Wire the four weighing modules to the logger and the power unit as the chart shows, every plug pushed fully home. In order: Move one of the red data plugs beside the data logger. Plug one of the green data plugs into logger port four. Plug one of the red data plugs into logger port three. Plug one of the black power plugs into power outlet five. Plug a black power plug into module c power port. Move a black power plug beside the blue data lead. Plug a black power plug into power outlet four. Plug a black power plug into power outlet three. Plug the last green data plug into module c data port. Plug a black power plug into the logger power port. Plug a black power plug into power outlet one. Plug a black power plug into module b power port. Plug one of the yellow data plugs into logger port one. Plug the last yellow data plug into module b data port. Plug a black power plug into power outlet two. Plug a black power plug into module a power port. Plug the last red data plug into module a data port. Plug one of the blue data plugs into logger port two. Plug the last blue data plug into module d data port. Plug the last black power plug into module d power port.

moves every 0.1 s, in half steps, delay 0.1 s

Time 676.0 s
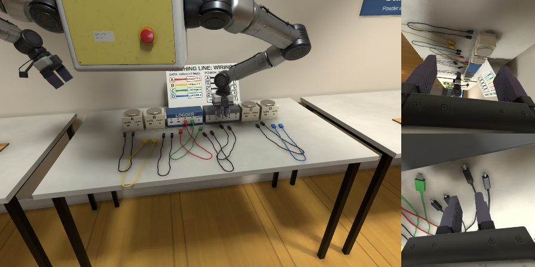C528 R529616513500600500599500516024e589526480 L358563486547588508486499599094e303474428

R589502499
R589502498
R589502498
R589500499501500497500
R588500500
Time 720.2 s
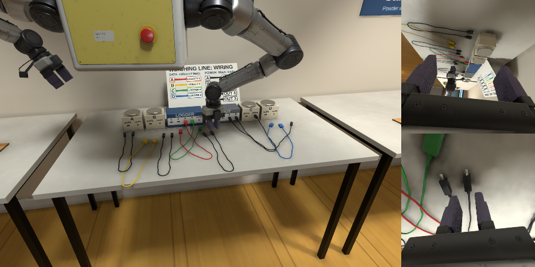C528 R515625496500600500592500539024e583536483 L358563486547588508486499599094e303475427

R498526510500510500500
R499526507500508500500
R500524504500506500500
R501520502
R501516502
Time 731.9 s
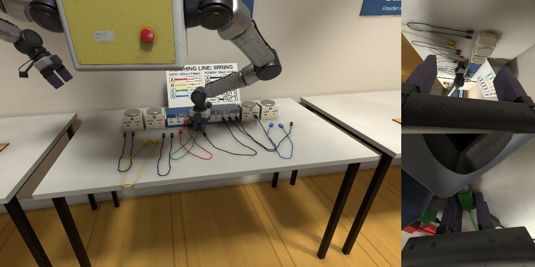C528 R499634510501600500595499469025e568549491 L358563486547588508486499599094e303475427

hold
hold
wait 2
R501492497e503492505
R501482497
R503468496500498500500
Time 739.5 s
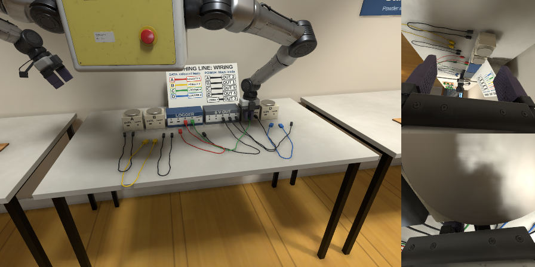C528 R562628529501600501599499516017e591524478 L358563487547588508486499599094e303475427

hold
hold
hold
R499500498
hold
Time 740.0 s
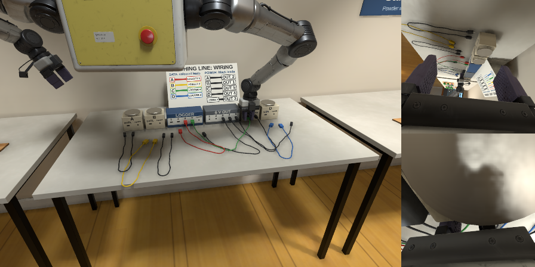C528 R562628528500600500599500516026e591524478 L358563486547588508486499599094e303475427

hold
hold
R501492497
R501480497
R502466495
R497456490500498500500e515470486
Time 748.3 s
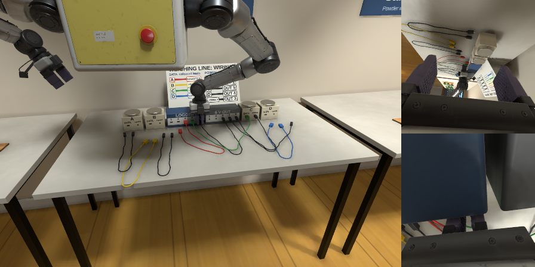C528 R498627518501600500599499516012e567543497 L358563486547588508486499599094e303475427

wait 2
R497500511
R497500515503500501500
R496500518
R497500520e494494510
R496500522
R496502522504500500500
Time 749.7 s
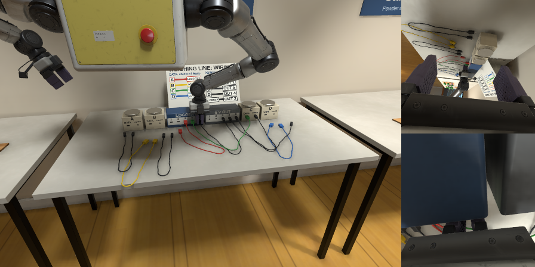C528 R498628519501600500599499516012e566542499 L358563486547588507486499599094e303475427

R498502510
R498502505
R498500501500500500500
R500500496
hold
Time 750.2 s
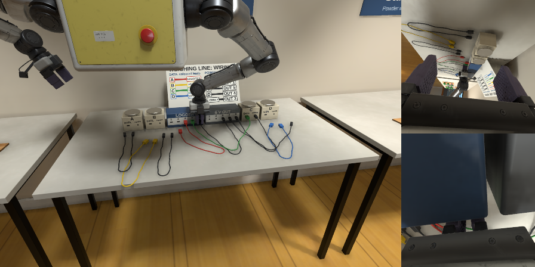C528 R498628519501600501599499516012e566543498 L358563486547588508486499599094e303475427

hold
hold
R499500494498500501514
R499500494498500501510
hold
hold
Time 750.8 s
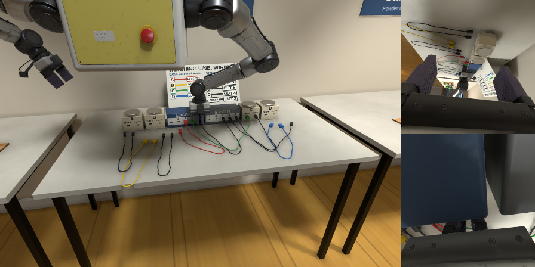C528 R498628519501600501599499516012e566543498 L358563487547588508486499599094e303475427

hold
hold
hold
hold
R500492500
R499482498
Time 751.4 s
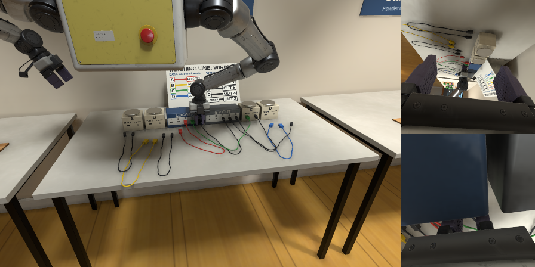C528 R498628518501600500599499516022e567543498 L358563486547588508486499599094e303475427

R500468496
R499458489
R485454479
R464460465500502500505
R446476456500504500500e474514515
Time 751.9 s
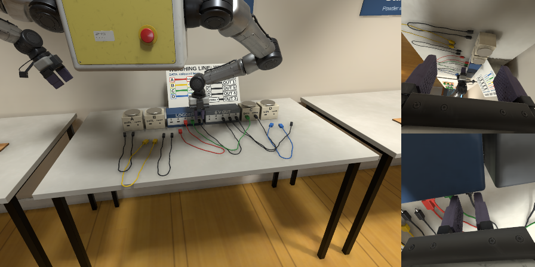C528 R497619516501600500599499516022e569540498 L358563486547588508486499599094e303475427

R437492451500506500500e460526518
R434500450
R434502450500504500497
R433500449500504500500
R434498450500504500500
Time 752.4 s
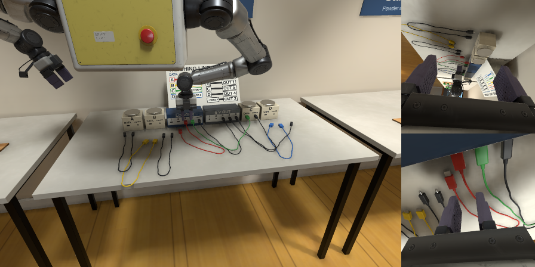C528 R481616503501600501599499512027e559547501 L358563486547588508486499599094e303475427

R435504452498504501500
R441514458498504501500e443536502
R459528472e456528498
R480538488500502500500e478522491
R495534496e491516491
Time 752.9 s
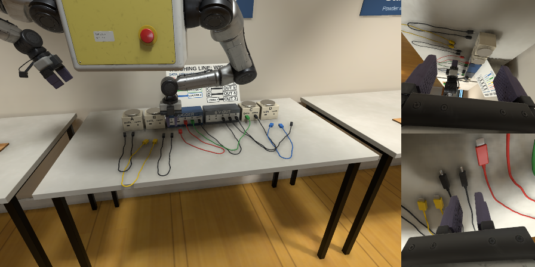C528 R466619492501600500600499508024e545557502 L358563486547588508486499599094e303475427

R499524498e496508493
R500512500e498504496
hold
hold
hold
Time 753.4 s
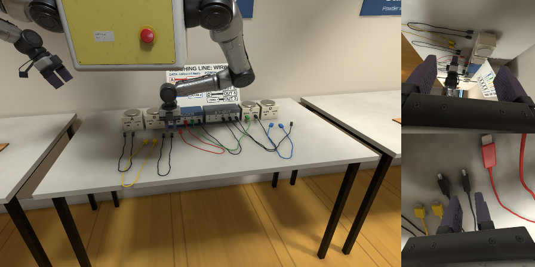C528 R465624491501600500600499508024e543559500 L358563486547588508486499599094e303475427

R501506502
R499514503
R497522504500502500500
R498528505
R498528505
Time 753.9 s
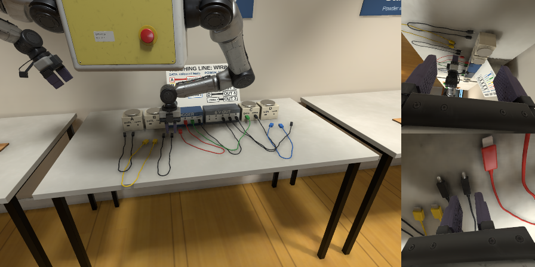C528 R465627492501600500600499507024e543560499 L358563486547588508486499599094e303475427

R501526502
R500522500
R500518500
R498512501
R498508501
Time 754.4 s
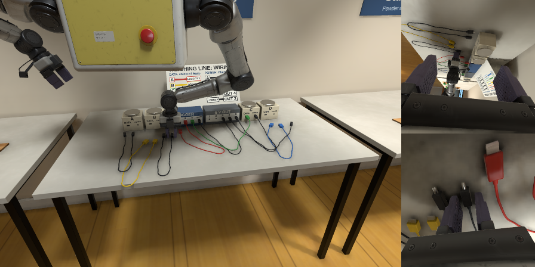C528 R465633493501600500600499507024e542562498 L358563486547588508486499599094e303475427

R500504500
hold
hold
hold
R500500500500502500476
hold
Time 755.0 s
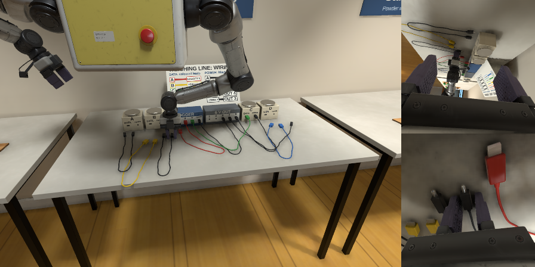C528 R465634493501600500600499507024e542563497 L358563486547588508486499599094e303475427

hold
hold
hold
hold
hold
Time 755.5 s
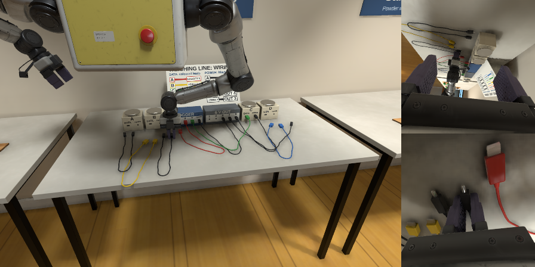C528 R465634493501600500600499506012e542563497 L358563486547588508486499599094e303475427

hold
R500492500
R500484500e503490510
R500472500
R501460502500498500500
R501446502
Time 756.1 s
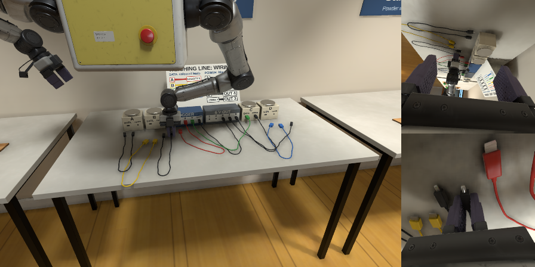C528 R465630493500600500600500506012e542561499 L358563487547588508486499599094e303475427

R505438502500498500500
R518434504500498500500
R532436506500498500500e537462515
R551448508500498500500
R565462509499496498500
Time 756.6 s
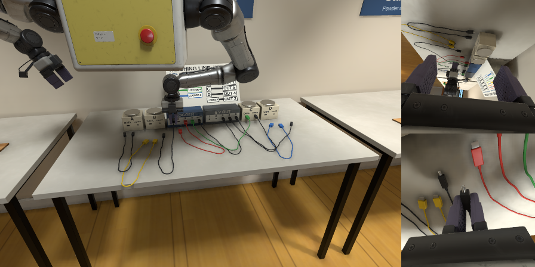C528 R469614494500600500600500508012e548554502 L358563486547588508486499599094e303475427

R573476510
R575486511500498500500
R573494512500498500500e568458474
R573498510500498500500
R572502508500496500500
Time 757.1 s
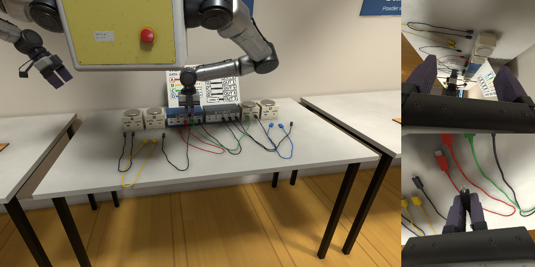C528 R489609497500600500599500511012e566544498 L358563486547588508486499599094e303475427

R572508506
R574516505
R572524504499498498500
R565530509
R556536514500498500500e526482476
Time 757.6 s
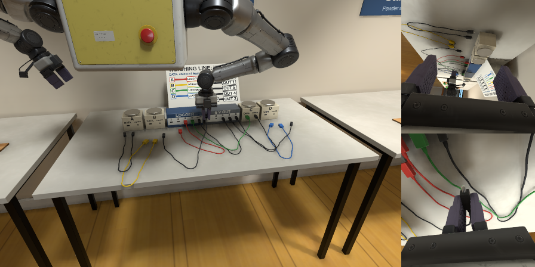C528 R508613498501600500599499513012e581536487 L358563486547588508486499599094e303475427

R539542523500498500500e508494494
R518546531502496499500e492508506
R501542533e482514514
R495536534
R493526535
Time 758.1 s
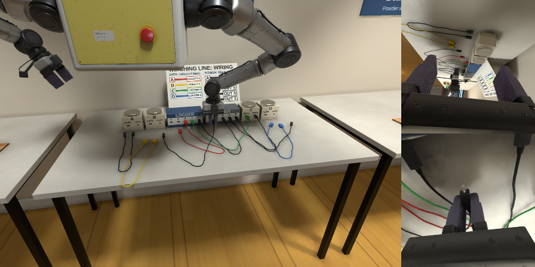C528 R514624505501600500599499515012e582535485 L358563486547588508486499599094e303475427

R494518537500498500500
R493510535
R494506532
R497502524
R498502519
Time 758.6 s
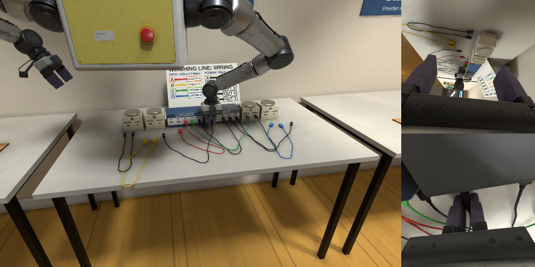C528 R513628514501600500599499516012e577537490 L358563486547588508486499599094e303475427

R499502512
R498502510
hold
hold
hold
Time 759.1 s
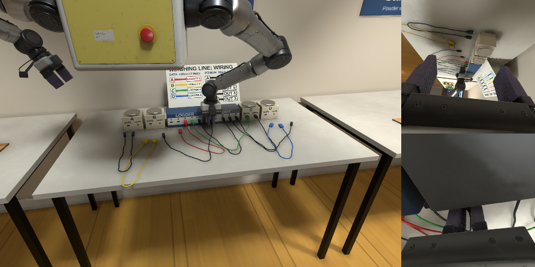C528 R512628517501600500599499516012e576538491 L358563486547588508486499599094e303475427

R502498504
R503498505
R504500507
R501500506
R498500505
R497500508
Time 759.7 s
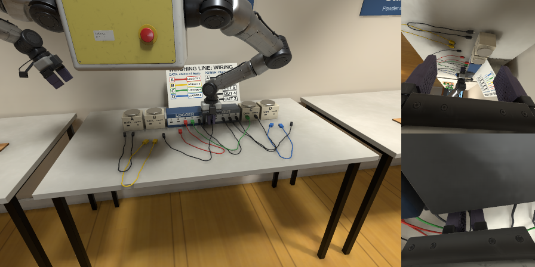C528 R513628518501600500599499516012e576537492 L358563486547588508486499599094e303475427

R500500509
R500500509
R500500509
hold
hold
R500498509
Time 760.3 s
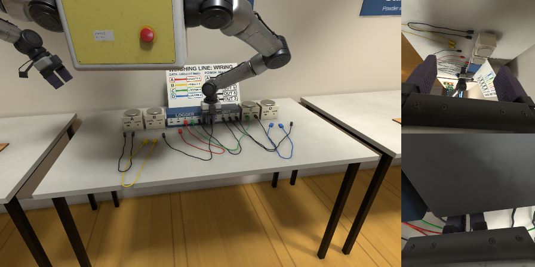C528 R512628519501600500599499516012e575537492 L358563486547588508486499599094e303475427

R500498513
R499498516503500501500
R498498519
R499498521
R498500523
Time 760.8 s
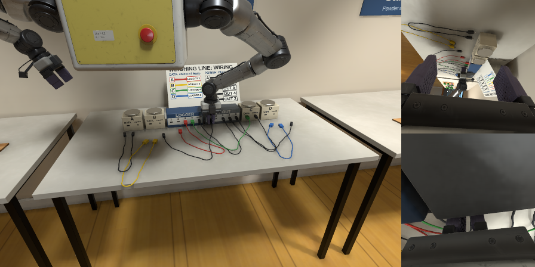C528 R512628520501600499599500516012e575537493 L358563486547588507486499599094e303475427

R498500523504502500500
R499500521
hold
hold
R499500516503500501500
R499500512
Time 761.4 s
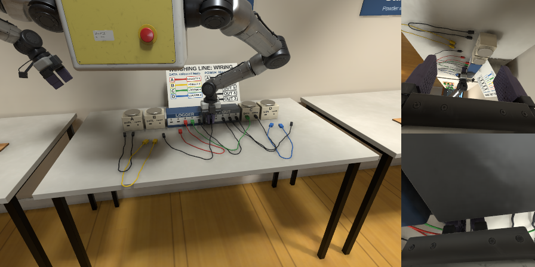C528 R512628520500600500599500516012e574538493 L358563486547588507486499599094e303475427

R499500507
R499500503500500500500
R500498500e500496504
R500500496e502496504
R502500495
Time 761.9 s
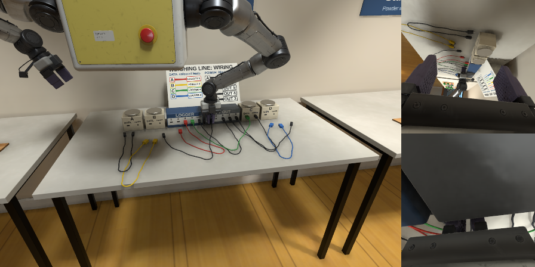C528 R512628520500600500599500516012e575537493 L358563486547588508486499599094e303475427

hold
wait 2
R502500495499500498514
R502500495499500498510
hold
hold
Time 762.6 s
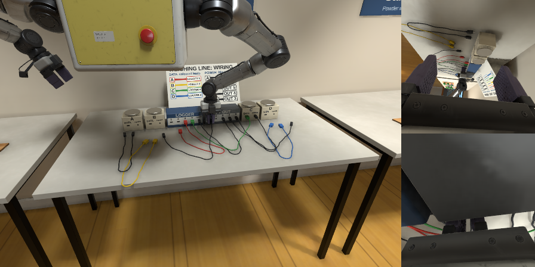C528 R512628520501600500599499516013e575537493 L358563487547588508486499599094e303475427

hold
hold
hold
hold
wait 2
R499490498
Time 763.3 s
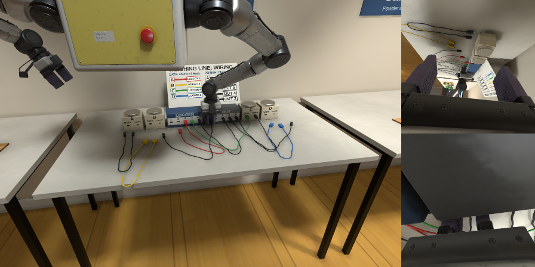C528 R512628520501600500599499516022e575537493 L358563486547588508486499599094e303475427

R501480497
R502466495
R497456490
R477456481500498500500
R452462473500496500505
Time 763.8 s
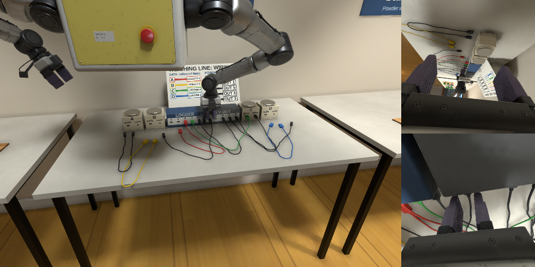C528 R512620518501600500599499516022e577534492 L358563486547588508486499599094e303475427

R434478467498494501500
R424492465498494501500e457524531
R421500464500496500500e449528533
R422500466500496500497
R423500463500494500500
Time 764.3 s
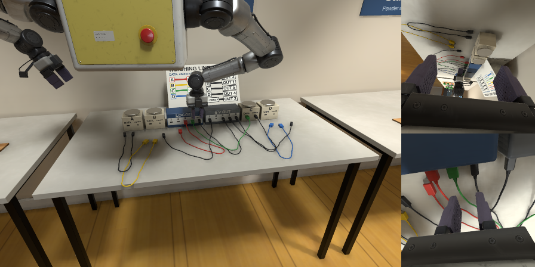C528 R494616509501600500598499521027e569538498 L358563487547588508486499599094e303475427

R422498461500494500500
R423498463500494500500
R422500466501494502500e431532524
R421502464501494502500
R420502462500494500500
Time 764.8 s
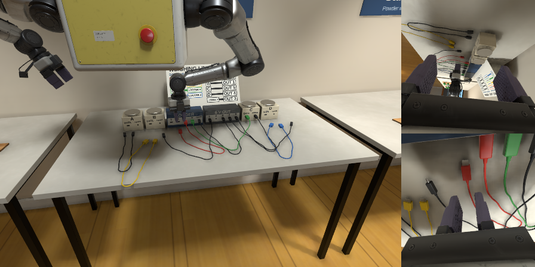C528 R473616499500600500597500526024e553548504 L358563486547588508486499599094e303475427

R423504463
R431510466500496500500
R454526476500496500500
R476538488500496500500e470518495
R494536496e487510496
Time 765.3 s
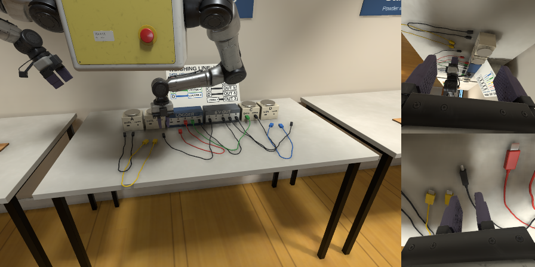C528 R456620491501600500595499530024e535557506 L358563486547588508486499599094e303475427

R500526500
R500514500
hold
hold
hold
R501504502
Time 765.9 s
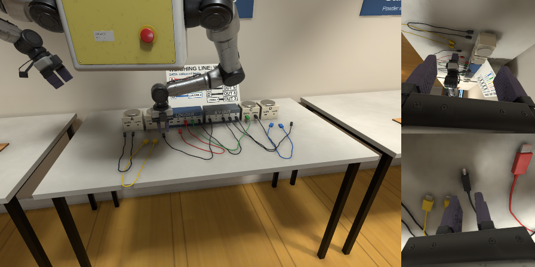C528 R456625491501600500595499530024e533559505 L358563486547588508486499599094e303475427

R500510504
R499520507500502500500
R498526510
R497528508500502500500
R498526505
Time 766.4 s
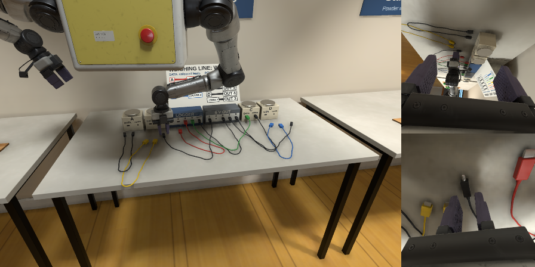C528 R456628492501600500596499530024e533560504 L358563486547588508486499599094e303475427

R501522502
R500518500
R500512500
R500508500
hold
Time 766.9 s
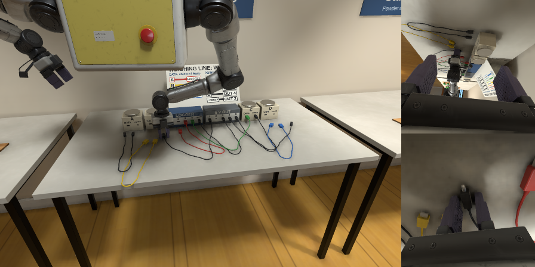C528 R455634493501600500596499529024e532562502 L358563486547588508486499599094e303475427

hold
hold
R500500500500500500476
hold
hold
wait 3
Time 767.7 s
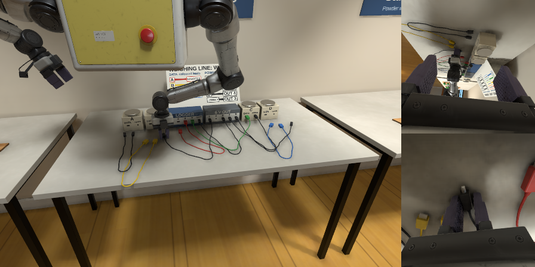C528 R455634493501600500596499529016e532562502 L358563486547588508486499599094e303475427

hold
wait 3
R500494500
R499486503
R497476504
R495470507500504500500e498486514
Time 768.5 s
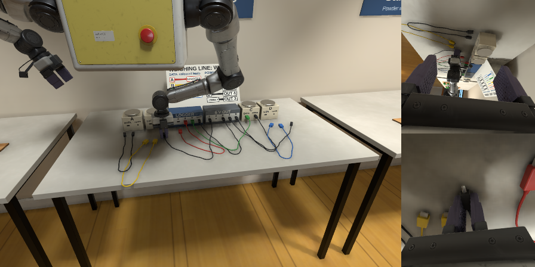C528 R455633493501600500596499529012e532562502 L358563486547588508486499599094e303475427

R487472518500510500500
R479478529500514500500
R477488534500516500500
R479496533500514500500
R485502532500510500500
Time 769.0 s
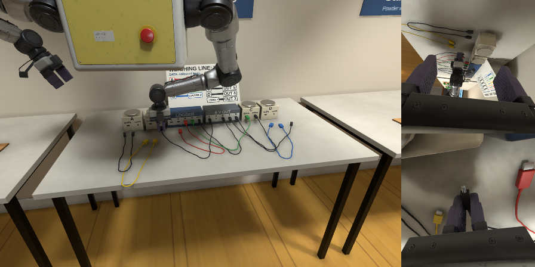C528 R452627498501600500598499520012e530559505 L358563486547588508486499599094e303475427

R490502530
R495502525
R497504520
R496502513
R497502511
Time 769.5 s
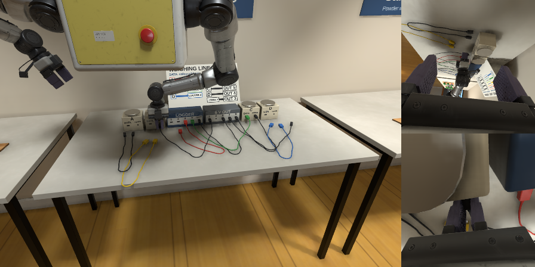C528 R449627505501600500599499516012e527559506 L358563487547588508486499599094e303475427

hold
R501500502
hold
hold
R499500503
R498498505
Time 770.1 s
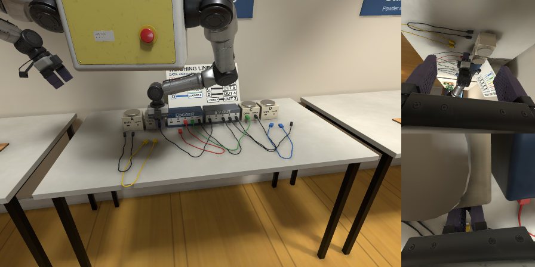C528 R449628507501600500599499516012e527559507 L358563486547588508486499599094e303475427

R499498507
R499500507
R501500506
R499500507
R498500510
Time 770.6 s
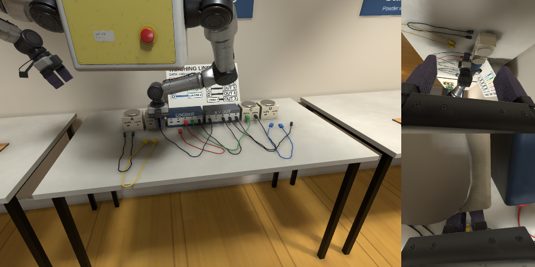C528 R449628508501600500599499516012e526558507 L358563486547588508486499599094e303475427

R499498512
hold
hold
hold
R499500512
R498500514
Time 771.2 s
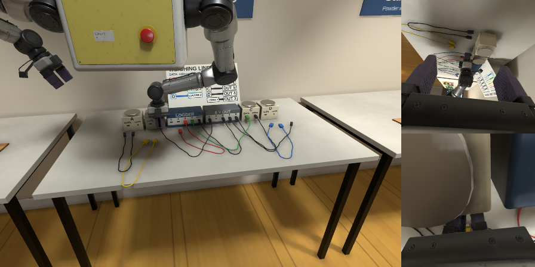C528 R448628509501600499599499516012e526558507 L358563486547588508486499599094e303475427

R499500516503500501500
R498500519
R497500521
R498500523504500500500
R497500521e496492509
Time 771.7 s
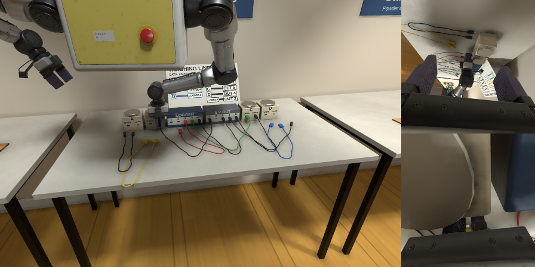C528 R448628510500600500599500516012e526558508 L358563486547588507486499599094e303475427

R497500521
R498500523
hold
hold
R498500519
R500500513
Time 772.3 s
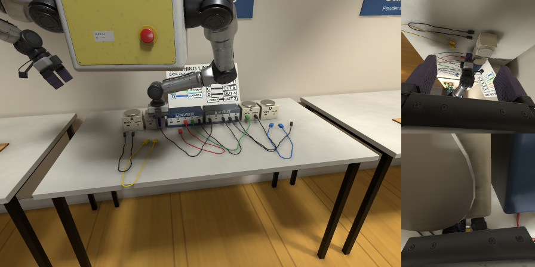C528 R448628510500600500599500516012e525557508 L358563486547588507486499599094e303475427

R500500509
R502500504500500500500
R502500499
R502500495
hold
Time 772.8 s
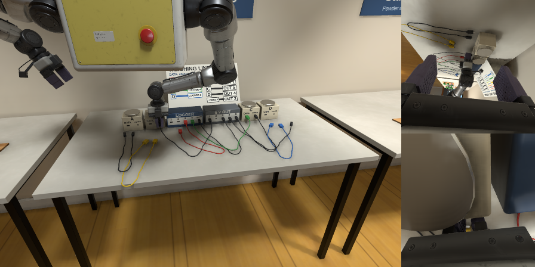C528 R448628510500600500599500516012e526558508 L358563487547588508486499599094e303475427

hold
hold
R502500495500500500514
R502500495500500500510
hold
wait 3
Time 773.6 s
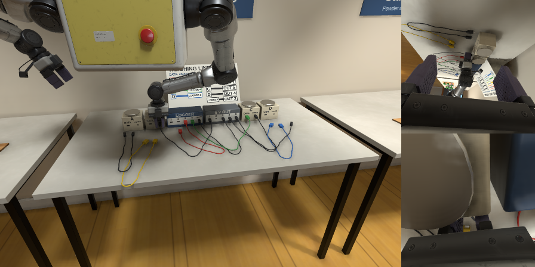C528 R448628510500600500599500516022e526558508 L358563486547588508486499599094e303475427

hold
hold
R501492497
R500482496
R500470496
